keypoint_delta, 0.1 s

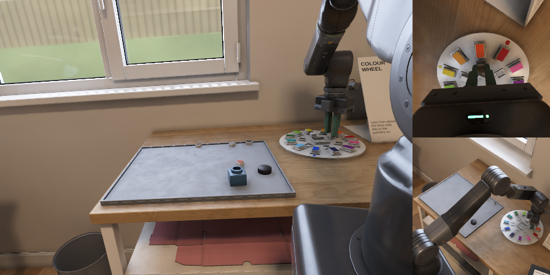R 409 278 790, 0 100 0, 49 0 -87, 15. Base. Camera 312, -2 32 95, 100 7 0

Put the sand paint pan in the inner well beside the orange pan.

R500506500503499496498499505 B500500500
